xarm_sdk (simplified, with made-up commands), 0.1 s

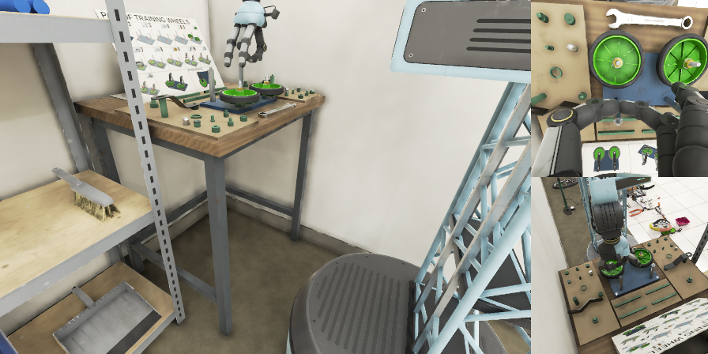R 658 -254 931, -7 8 -99, 8 99 7, 0, tips 0 -12 158, 30 94 176, 0 6 160, -30 95 176. Base. Camera 149 586 1012, 40 -78 -49, -88 -48 3
arm.set_servo_cartesian([658.4, -254.5, 930.9, 176.0, -4.4, 175.6])
arm.set_gripper_position(0)
arm.move_thumb(0.0, -12.2, 157.6)
arm.move_index(30.3, 94.1, 176.2)
arm.move_middle(0.0, 6.5, 159.8)
arm.move_ring(-30.3, 95.0, 176.4)
base.move(0.0, 0.0, 0.0)

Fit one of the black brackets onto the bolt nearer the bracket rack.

arm.set_servo_cartesian([660.2, -264.0, 951.2, 175.9, -3.7, 166.4])
arm.move_thumb(0.0, -10.7, 156.6)
arm.move_index(30.3, 108.3, 168.7)
arm.move_middle(0.0, 5.5, 158.3)
arm.move_ring(-30.3, 107.0, 169.9)
